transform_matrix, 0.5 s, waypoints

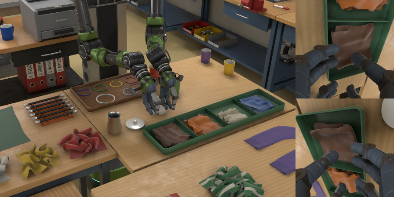R 663 -137 108, 40 10 -91, -92 5 -39, 18, tips 0 -18 146, 12 17 147, -12 17 146. L 662 -56 106, 40 -9 -91, 92 0 40, 19, tips 0 19 145, 12 -17 147, -12 -17 147. Base. Camera 1868 -915 1003, -74 45 -50, 52 86 1
right matrix: -0.009 -0.918 0.396 0.663 -0.994 0.051 0.095 -0.137 -0.108 -0.393 -0.913 0.108; gripper: 0.018; thumb: 0.000 -0.018 0.146; index: 0.012 0.017 0.147; middle: -0.012 0.017 0.146
left matrix: 0.033 0.918 0.396 0.662 0.996 0.002 -0.088 -0.056 -0.081 0.398 -0.914 0.106; gripper: 0.019; thumb: 0.000 0.019 0.145; index: 0.012 -0.017 0.147; middle: -0.012 -0.017 0.147
base: 0.000 0.000 0.000

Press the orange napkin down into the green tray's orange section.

right matrix: -0.011 -0.924 0.383 0.662 -0.994 0.051 0.094 -0.138 -0.107 -0.379 -0.919 0.117
left matrix: 0.032 0.923 0.383 0.660 0.996 0.002 -0.089 -0.053 -0.083 0.384 -0.919 0.116; gripper: 0.018; middle: -0.012 -0.018 0.146
